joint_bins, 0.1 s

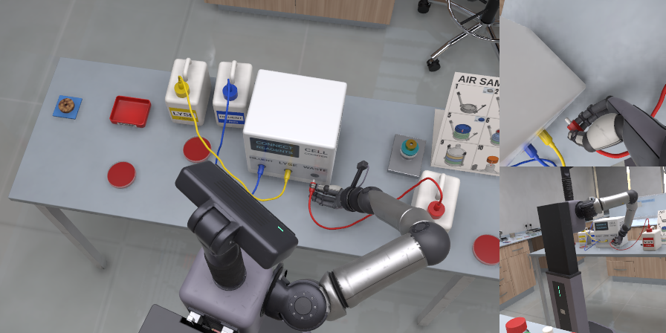R joints 108 44 31 106 -3 -21 62, 439 -43 921, -1 99 -15, 13 -15 -98, 10, tips 14 28 104, 17 50 106, 3 50 105, -10 45 102. Torso joints 846. Base. Camera -214 -244 2538, 36 22 -91, 41 -91 -6

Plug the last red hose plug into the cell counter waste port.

126 129 130 127 124 128 131 0 128 128 128 128 128 128 128 128 128 128 128 128 129 128 128 128
